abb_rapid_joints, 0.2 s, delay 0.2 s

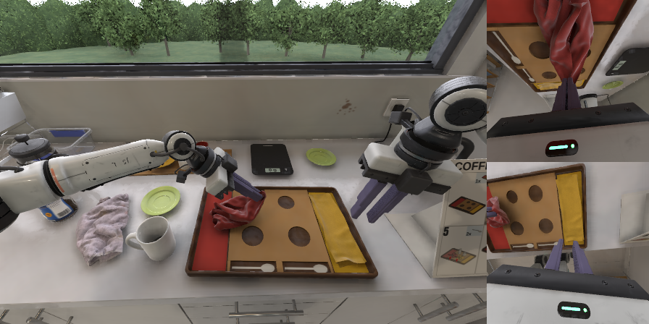R joints 74 66 -60 118 92 -101 68, 399 -288 175, 5 9 -100, -30 -95 -10, 25. L joints 79 27 -88 85 -75 49 -36, 517 -61 116, 5 -69 -73, 100 8 0, 2. Torso joints 402. Base. Head -3 39. Camera 156 -5 533, 78 -4 -63, -5 -100 0
T_ROB_R: MoveAbsJ [73.6,66.3,-59.7,118.0,92.5,-100.9,68.2], vmax, fine, tool0;
T_ROB_R: g_MoveTo 24.5;
T_ROB_L: MoveAbsJ [79.2,26.6,-87.6,85.5,-75.3,49.1,-36.3], vmax, fine, tool0;
T_ROB_L: g_MoveTo 1.8;
Set_torso [402.3];
Set_base [0.0,0.0,0.0];
Set_head [-3.0,39.0];

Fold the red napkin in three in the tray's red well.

T_ROB_R: MoveAbsJ [73.3,68.5,-59.8,123.4,89.4,-100.6,67.5], vmax, fine, tool0;
T_ROB_L: MoveAbsJ [79.5,17.5,-91.4,79.5,-79.9,48.4,-31.2], vmax, fine, tool0;
T_ROB_L: g_MoveTo 0.0;
Set_base [0.1,-0.1,0.0];
